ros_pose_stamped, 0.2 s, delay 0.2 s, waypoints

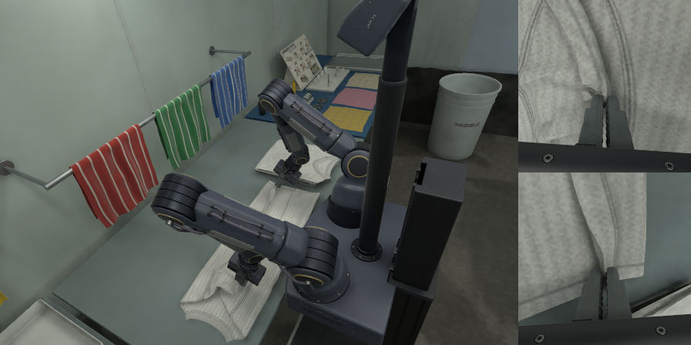R 429 -310 843, 50 1 -87, 87 0 50, 4. L 311 191 856, 31 0 -95, -95 0 -31, 3. Base. Camera -115 640 1772, 44 -65 -61, -87 -48 -11
right_pose: {position: {x: 0.4286, y: -0.3103, z: 0.8425}, orientation: {x: 0.680, y: 0.685, z: 0.186, w: 0.181}}
right_gripper: {position: 0.0042}
left_pose: {position: {x: 0.3112, y: 0.1909, z: 0.8564}, orientation: {x: -0.699, y: 0.698, z: -0.111, w: 0.108}}
left_gripper: {position: 0.0033}
base: {forward: 0.0000, left: 0.0000, turn_left: 0.000}

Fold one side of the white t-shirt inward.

right_pose: {position: {x: 0.4285, y: -0.3100, z: 0.8419}, orientation: {x: 0.682, y: 0.686, z: 0.184, w: 0.176}}
right_gripper: {position: 0.0202}
left_pose: {position: {x: 0.3114, y: 0.1910, z: 0.8572}, orientation: {x: -0.699, y: 0.698, z: -0.110, w: 0.109}}
left_gripper: {position: 0.0173}
base: {forward: -0.0003, left: 0.0001, turn_left: 0.000}
